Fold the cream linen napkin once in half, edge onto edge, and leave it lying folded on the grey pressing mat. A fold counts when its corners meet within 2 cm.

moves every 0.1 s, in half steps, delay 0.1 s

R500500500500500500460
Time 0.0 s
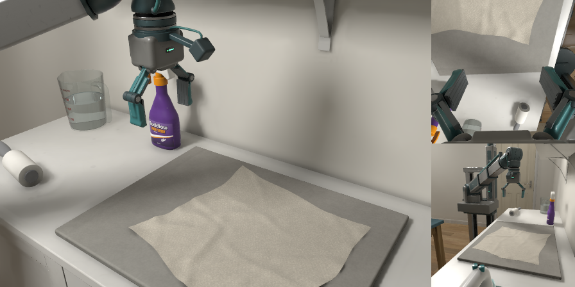C526 R478566409500600500440500420096e454517405

R507514506500496500460
R517534517500488500460
R531560533498480501500
R546576549498472501460
R558582564498466501460
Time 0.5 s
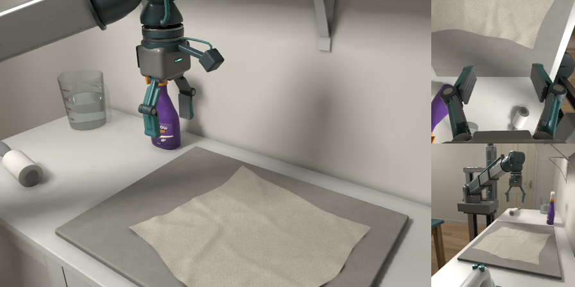C526 R480571411500600500444500417075e456521407

R568582573498464501472
R574574579498464501500
R577566582498462501500
R581560585497462499500
R581554587497462499500
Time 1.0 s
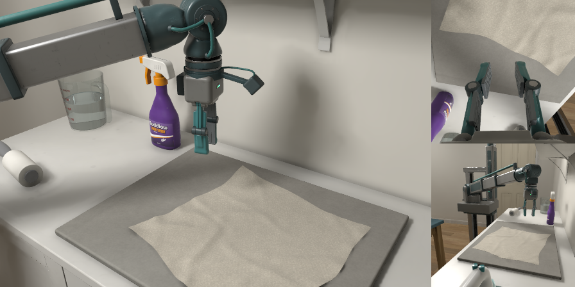C526 R496588428499600498470498405033e471535421

R579548586498466501500
R572540580498468501500
R560534570498474501500
R549528557500478500500
R532520539500484500500
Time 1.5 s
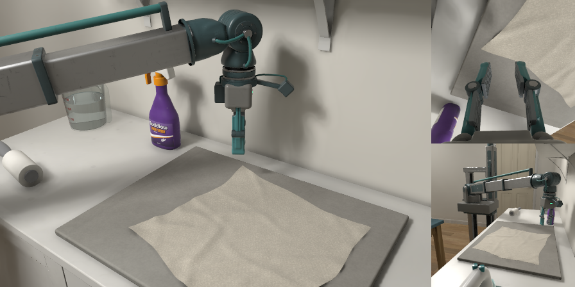C526 R511598445499600496493496400033e487543438

R518512521
hold
hold
R500504500
R495526504
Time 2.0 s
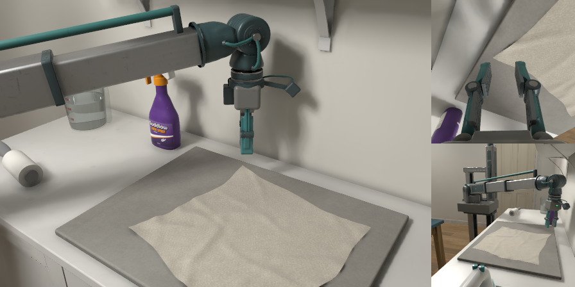C526 R514600448500600496499496400033e491546443

R492550507
R492564507
R493564505
R496554501
R498540501
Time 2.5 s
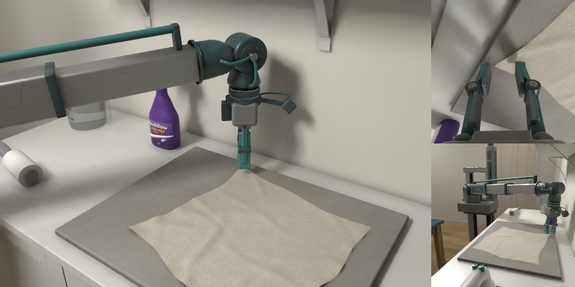C526 R513609449500600496499496400033e490554444

R500524500
R500516500
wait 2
R500510496
R501506491498500501492
R500504487
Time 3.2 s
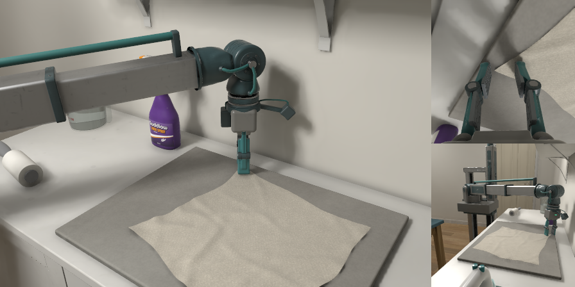C526 R513613450500600496499496400034e490557443

R501506485498500501484
R500506483
R501506485498500501490
R500506489500500500493
R501506487500500500491
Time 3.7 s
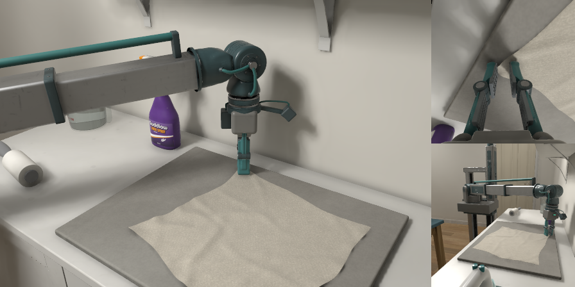C526 R513612447500600496499496400017e490557441

R500506489500500500494
R502506493
R500506496498500501495
hold
hold
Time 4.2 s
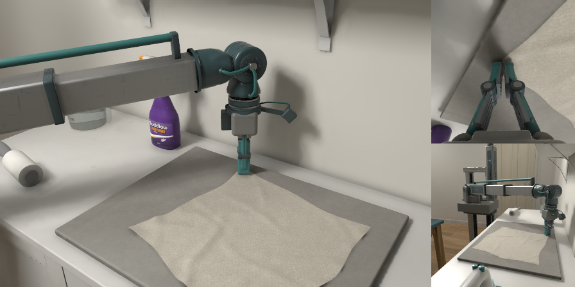C526 R513613445500600496499496400002e489557440

R500506500500500500500
hold
hold
R500488477
R500472453500502500500
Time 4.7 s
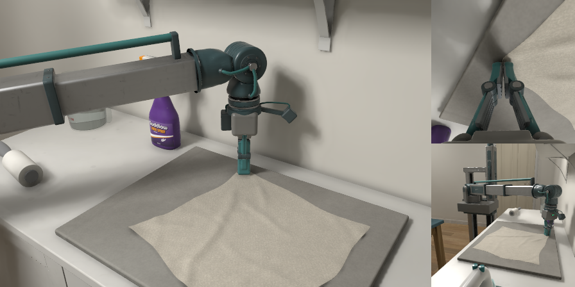C526 R513613445500600496499496400001e489557440

R501458429503512497500
R499456417506524493500
R499464411509534490500
R498474407510538488500
R493486407510542488500
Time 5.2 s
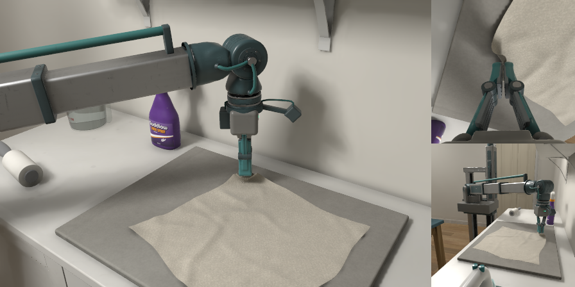C526 R513606434502600498490498401001e487551426

R491492405510542488500
R483496408510542488500
R477498408510542486500
R465500413510542486500
R455502419510544486500
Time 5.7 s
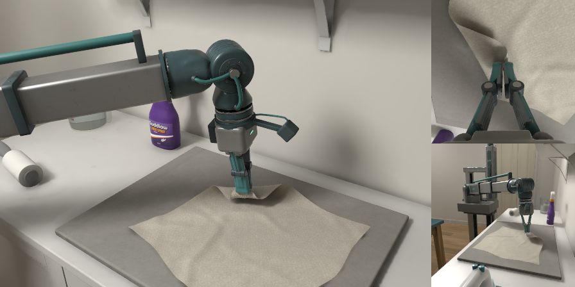C526 R510604412512599504459509409001e479550406

R441504428510544488500
R432504438512544487500
R422506450512542487500
R415506461512542487500
R409508472510542488500
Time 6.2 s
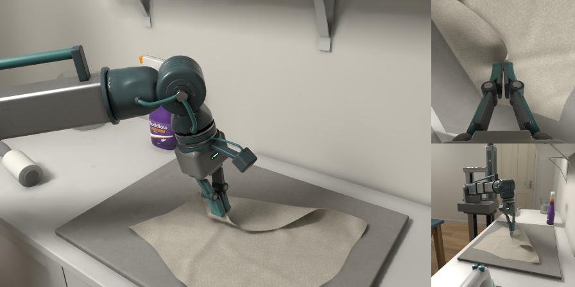C526 R498604397524597506434521428001e460552391

R408510481510542488500
R405512492510542488500
R407514502510542488500
R409516513510542488500
R414518517510540488500
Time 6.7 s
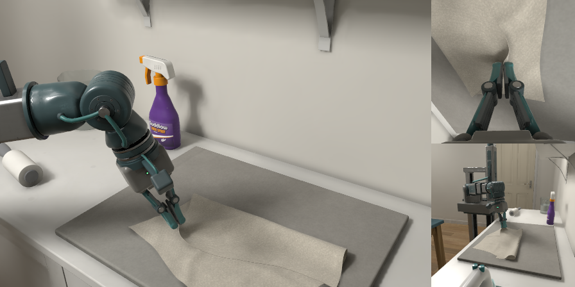C526 R480606393533594505419531451001e434555388

R427516521509534490500
R443514519507528491500
R464508513504518494500
hold
hold
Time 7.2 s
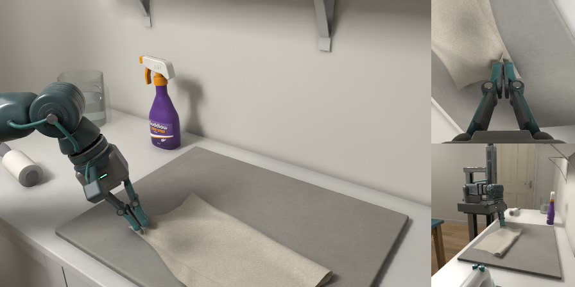C526 R464609397542591501412541476001e415560393

hold
hold
R500500500501500502515
hold
hold
hold
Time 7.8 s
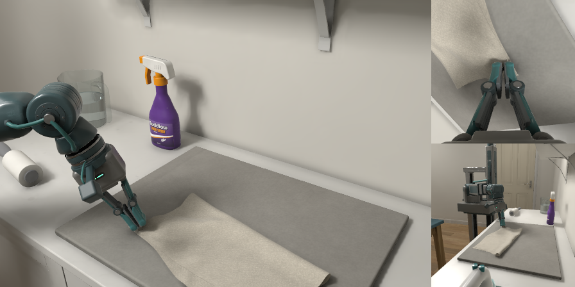C526 R463610397542591501412541477005e415560393

hold
hold
R497494499500500500508
R491482499
R485464499500500500540
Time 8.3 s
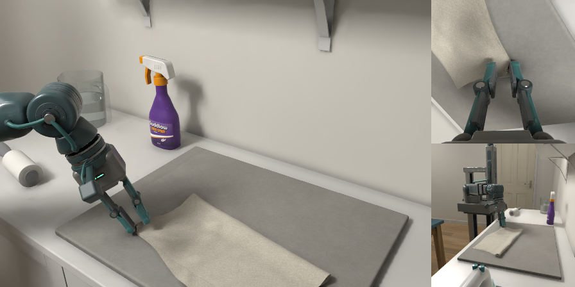C526 R463609397542591501412541477022e415560393

R478446499500500500540
R478434499500500500540
R483424500500500500540
R492424501500500500540
R500432500500500500528
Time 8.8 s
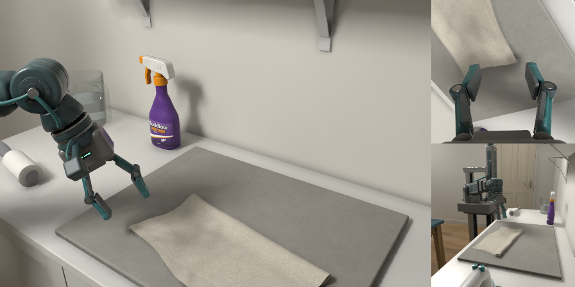C526 R459598397542591501412541477068e411551393

R504448500
hold
hold
hold
hold
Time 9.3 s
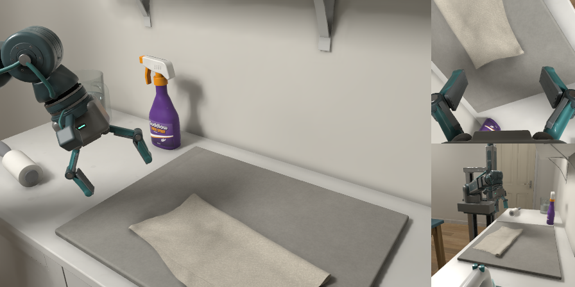C526 R459588397542591501412541477096e412542393

hold
hold
hold
hold
hold
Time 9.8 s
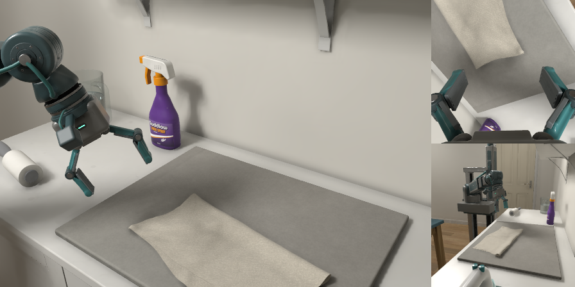C526 R460588397542591501412541477096e412542393

hold
hold
hold
hold
hold
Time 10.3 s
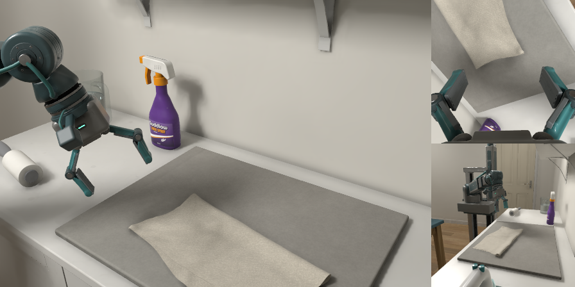C526 R460588397542591501412541477096e412542393

done
